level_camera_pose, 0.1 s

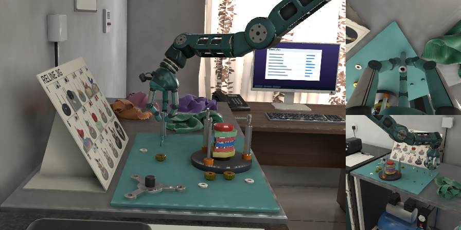R -19 325 1363, 0 100 0, 91 0 41, 12, tips 0 -15 152, 12 7 151, -12 7 151. Base. Camera 400, 1 23 97, 100 -3 0
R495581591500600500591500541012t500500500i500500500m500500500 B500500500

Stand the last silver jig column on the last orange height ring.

R495581591500600500591500541000t500516492i482490488m519489487
